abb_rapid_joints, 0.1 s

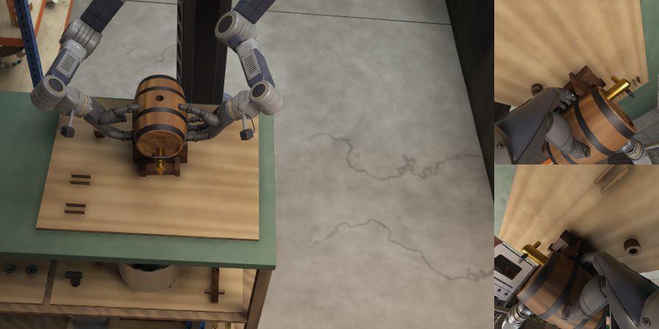R joints 65 46 -46 71 87 -113 91, 451 -293 140, 4 100 -1, -1 -1 -100, 92, tips 12 -4 124, 24 103 124, 6 103 124, -10 41 62, -21 40 56. L joints -50 54 57 63 10 -108 86, 471 -178 139, -30 -95 -1, 0 -1 100, 94, tips 9 6 123, 21 -103 124, 3 -103 124, -13 -98 121, -28 -90 109. Torso joints 565. Base. Camera 1606 -399 1543, -56 20 -80, 22 97 9
T_ROB_R: MoveAbsJ [65.3,46.3,-46.1,70.9,87.4,-113.4,91.0], vmax, fine, tool0;
T_ROB_R: g_MoveTo 91.8;
T_ROB_R: Set_thumb [11.6,-3.8,123.7];
T_ROB_R: Set_index [24.0,102.8,123.7];
T_ROB_R: Set_middle [5.7,103.2,124.4];
T_ROB_R: Set_ring [-9.7,41.3,62.3];
T_ROB_R: Set_little [-21.0,40.1,56.3];
T_ROB_L: MoveAbsJ [-49.9,54.5,56.6,62.9,9.8,-107.5,86.4], vmax, fine, tool0;
T_ROB_L: g_MoveTo 93.8;
T_ROB_L: Set_thumb [9.1,5.7,123.1];
T_ROB_L: Set_index [20.6,-103.4,123.6];
T_ROB_L: Set_middle [3.2,-102.9,123.9];
T_ROB_L: Set_ring [-12.6,-97.9,120.8];
T_ROB_L: Set_little [-27.5,-90.3,108.8];
Set_torso [564.7];
Set_base [0.0,0.0,0.0];

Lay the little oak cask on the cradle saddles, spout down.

T_ROB_R: MoveAbsJ [64.6,45.3,-46.5,71.6,87.6,-112.5,91.4], vmax, fine, tool0;
T_ROB_R: g_MoveTo 76.7;
T_ROB_R: Set_thumb [15.5,7.1,125.5];
T_ROB_R: Set_index [23.6,92.1,126.1];
T_ROB_R: Set_middle [5.8,92.8,125.8];
T_ROB_R: Set_ring [-9.8,41.3,62.4];
T_ROB_R: Set_little [-20.6,40.1,56.3];
T_ROB_L: MoveAbsJ [-51.0,54.7,56.7,61.9,10.4,-105.9,87.0], vmax, fine, tool0;
T_ROB_L: g_MoveTo 78.7;
T_ROB_L: Set_thumb [15.1,-7.3,125.3];
T_ROB_L: Set_index [21.0,-92.2,126.1];
T_ROB_L: Set_middle [4.1,-94.4,125.3];
T_ROB_L: Set_ring [-12.4,-94.1,121.8];
T_ROB_L: Set_little [-27.9,-91.6,107.9];
